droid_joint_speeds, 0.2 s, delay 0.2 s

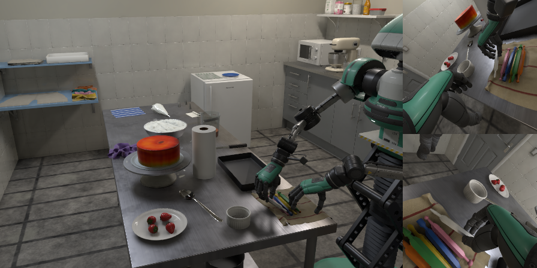R joints 49 19 -61 75 27 -58 36, 582 -28 880, 1 0 -100, 96 27 1, 10, tips 16 33 125, 21 58 126, 4 58 125, -13 53 122, -28 53 109. L joints 37 44 -40 92 65 -52 -16, 551 170 945, 11 -10 -99, -73 67 -14, 60, tips 15 -10 124, 21 -84 125, 4 -85 125, -13 -85 121, -28 -87 109. Torso joints 354. Base. Camera 1228 1047 1594, -31 -89 -34, -94 33 -1

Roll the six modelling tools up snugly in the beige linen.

[0.05, -0.06, 0.05, 0.00, 0.15, -0.39, 0.07, 1.00, 0.000, 0.000, 0.000, 0.000, 0.000, 0.000, 0.000, 0.000, 0.000, 0.000, 0.000, 0.000, 0.000, 0.000, 0.000, 0.00, 0.00, 0.00, 0.00, 0.00, 0.00, 0.00, 0.38, 0.000, 0.000, 0.000, 0.000, 0.000, 0.000, 0.000, 0.000, 0.000, 0.000, 0.000, 0.000, 0.000, 0.000, 0.000, 0.000, 0.000, 0.000, 0.00]
